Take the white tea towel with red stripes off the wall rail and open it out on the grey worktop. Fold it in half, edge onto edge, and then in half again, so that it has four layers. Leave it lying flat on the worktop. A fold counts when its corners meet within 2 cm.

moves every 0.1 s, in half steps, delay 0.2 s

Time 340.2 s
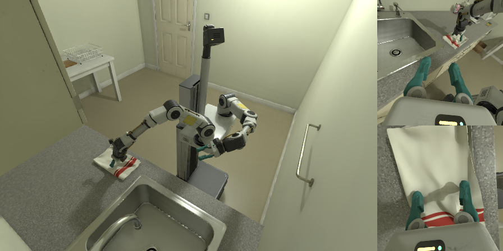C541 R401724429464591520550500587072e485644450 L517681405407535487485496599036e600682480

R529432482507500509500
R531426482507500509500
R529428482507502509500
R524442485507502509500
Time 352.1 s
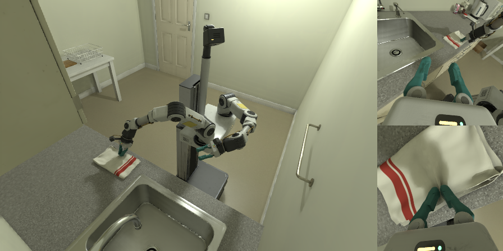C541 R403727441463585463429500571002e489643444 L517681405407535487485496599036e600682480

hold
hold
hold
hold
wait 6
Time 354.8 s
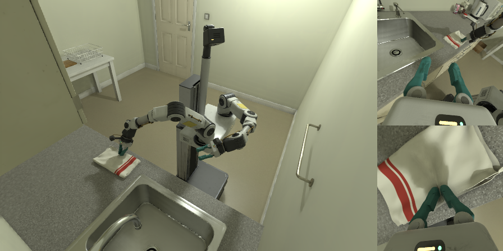C541 R403727441463585463430500571002e489643444 L517681405407535487485496599036e600682480

hold
hold
hold
hold
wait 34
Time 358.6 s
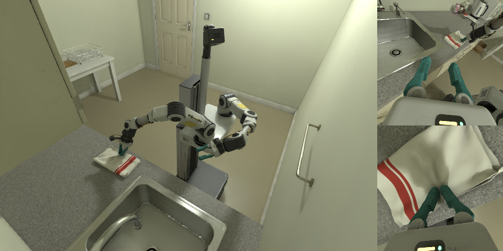C541 R403727441463585463430500571002e489643444 L517681405407535487485496599036e600682480

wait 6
R502498500500498500500
R502500500502492502500
R502502500505488507500
R502504500505484507500
R502504498505484507500
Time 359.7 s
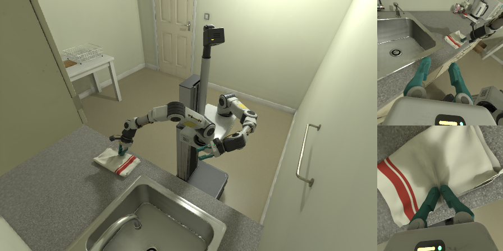C541 R403727441463585463426497568002e488643444 L517681405407535487485496599036e600682480

R502504498505484507500
R502502500505486507500
R502500502503490505500
hold
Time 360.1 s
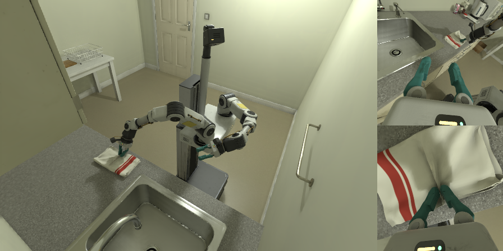C541 R403728441463585462420491559002e488644445 L517681405407535487485496599036e600682480

R502500500
hold
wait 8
R491500507497500495538
R484500514495500493500
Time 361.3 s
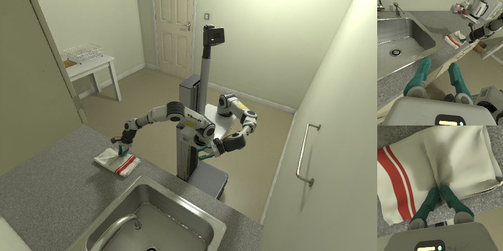C541 R403729441463585462419490557002e488644445 L517681405407535487485496599036e600682480

R480500515495500493500
R484500514497500495500
hold
R500502502
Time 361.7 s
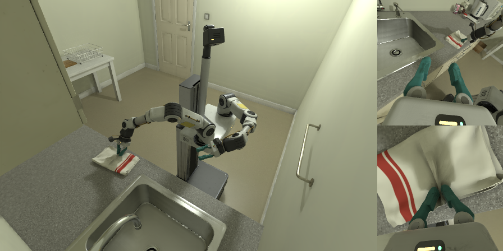C541 R399728443467585459418496557022e484647446 L517681405407535487485496599036e600682480

hold
R502504498
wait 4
R495504503500500500533
R489504509
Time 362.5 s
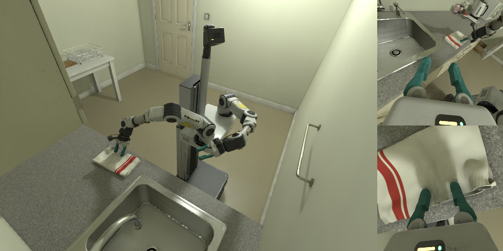C541 R399728444467585459418496557040e483647447 L517681405407535487485496599036e600682480

R484504512500500500500
R484504512
R491504507500500500500
hold
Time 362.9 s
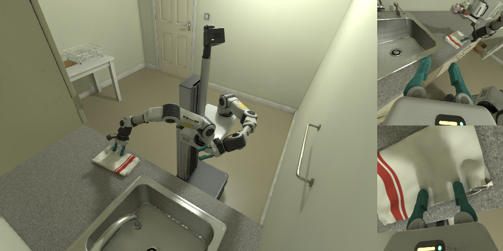C541 R396728446468585458418497557071e481650448 L517681405407535487485496599036e600682480

hold
hold
hold
R502480502
R505458505500502500500e515478508
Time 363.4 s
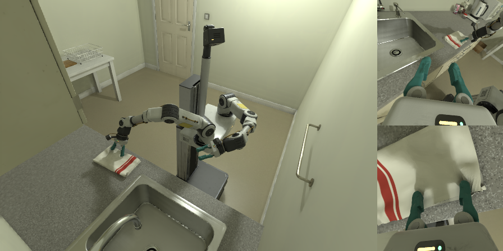C541 R396729446468585458418498558072e481650448 L517681405407535487485496599036e600682480

R514436512498512502500e533460511
R528424520496522501500e548448507
R537424523496530501500e558444502
R539428522496532499500e562448505
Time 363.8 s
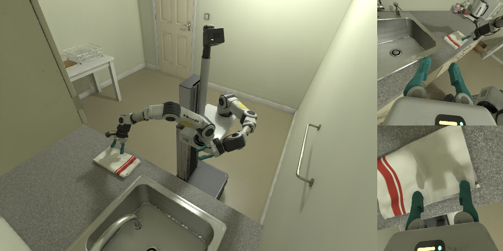C541 R397720447465584459421498562072e487643450 L517681405407535487485496599036e600682480

R534442519496530499500
R524458513496522499500
R513476508498512500500
hold
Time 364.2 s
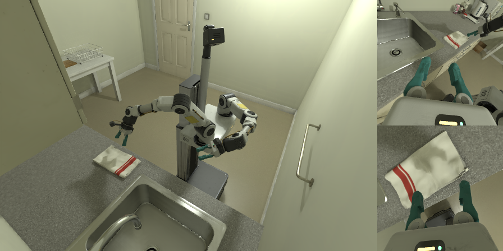C541 R404707452457583465436499577072e498634451 L517681405407535487485496599036e600682480

hold
hold
hold
R491506495500508500460
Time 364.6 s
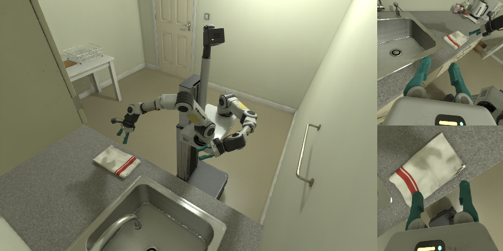C541 R405705452456583466439500579072e499633451 L517681405407535487485496599036e600682480

R477514489502518502460
R462526481504526503460
R455530476504532503500
R451532475503536505464
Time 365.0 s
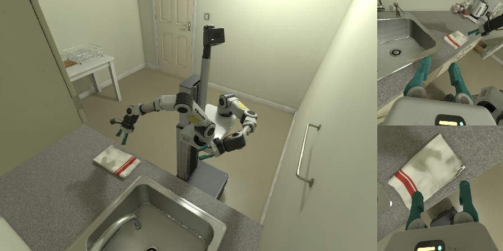C541 R402707451453583470445499584070e497636448 L517681405407535487485496599036e600682480

R451534475503538505500
R451532475503536505500
R453534473501534504500
R460544480501530504500
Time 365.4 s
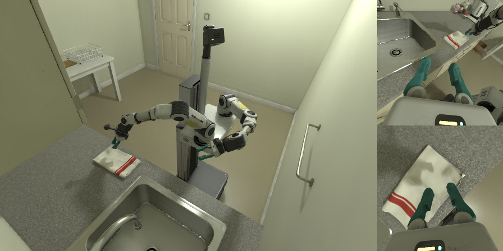C541 R392714445446583485467496594026e491645438 L517681405407535487485496599036e600682480

R472554486501522504500
R485550494502512502500
R496540497
R502522502500502502500
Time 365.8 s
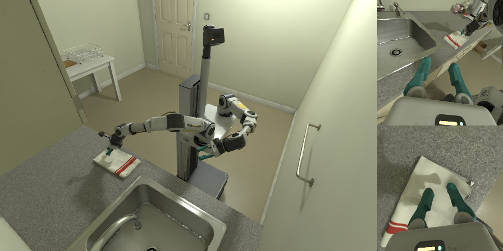C541 R384724441443582496485495599026e486655432 L517681405407535487485496599036e600682480

hold
hold
R502502500
hold
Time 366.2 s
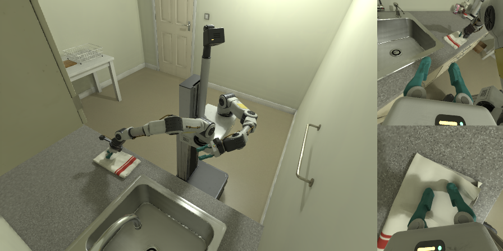C541 R384728441443582496486495599026e485656432 L517681405407535487485496599036e600682480

R501502506500500500540
R500502518498500500540
R498504528496500499540
R498504532496500499540
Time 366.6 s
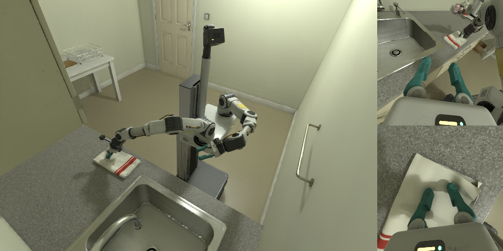C541 R384728442442582496487496599033e485656433 L517681405407535487485496599036e600682480

R499504522496498497500
R500504514496498497500
R501504504496500499500
R502502502
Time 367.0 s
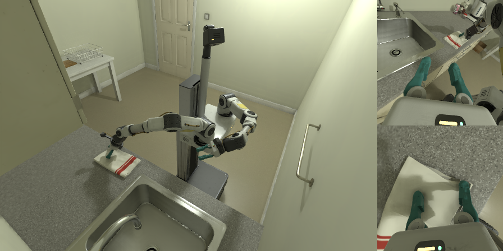C541 R383729447443582493486499599071e483655436 L517681405407535487485496599036e600682480

hold
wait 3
R502482502
R506460503
R522440503500494500500
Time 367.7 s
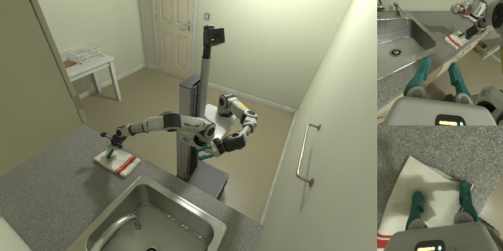C541 R383728447443582493486499599072e483654436 L517681405407535487485496599036e600682480

R542434506500490500500
R560438506500486500500
R572446508500484500500
R576450508500482500500
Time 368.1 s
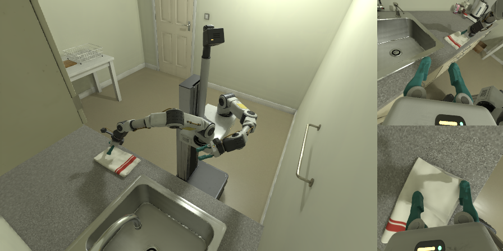C541 R388717448443582490482499598072e491644438 L517681405407535487485496599036e600682480

R578450507500482500500
R576450508500482500500
R574452508498482500500
R562462507498484498500
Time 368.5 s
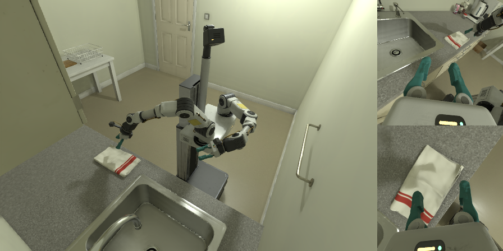C541 R403707449444581483470499595072e505632446 L517681405407535487485496599036e600682480

R546472504500490498500
R526486504500494498500
hold
hold
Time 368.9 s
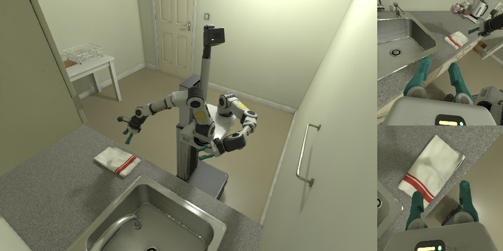C541 R414700450445581478462499592072e514626454 L517681405407535487485496599036e600682480

hold
hold
R503474506500498500500
R503450510500496498500
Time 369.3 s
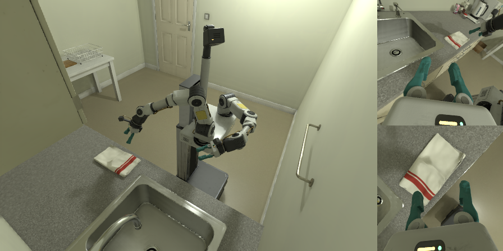C541 R415700450446581477461500592072e514626454 L517681405407535487485496599036e600682480

R502428516503496496500
R501418520503494496500
R501424518
R502444514500496498500
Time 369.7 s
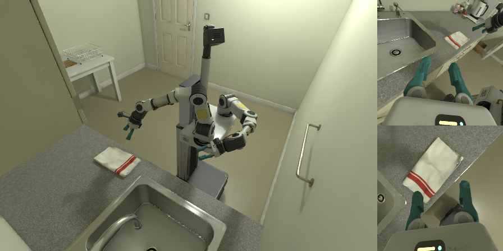C541 R415690452448582477459499591072e518625457 L517681405407535487485496599036e600682480

R501468508
hold
hold
hold
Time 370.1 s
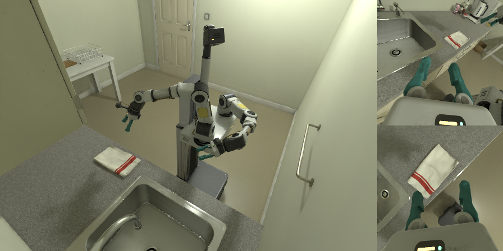C541 R415680454449583476456499590072e518624459 L517681405407535487485496599036e600682480

hold
hold
hold
hold
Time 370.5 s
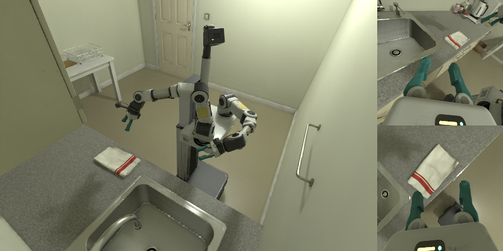C541 R415680454449583476456499590072e518624459 L517681405407535487485496599036e600682480

hold
hold
hold
hold
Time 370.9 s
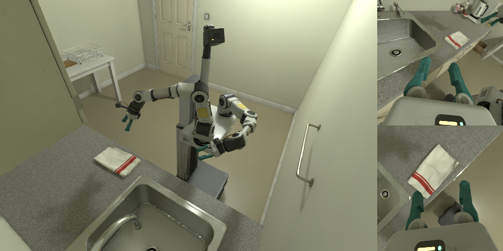C541 R415680454449583476457499590072e518624459 L517681405407535487485496599036e600682480

done
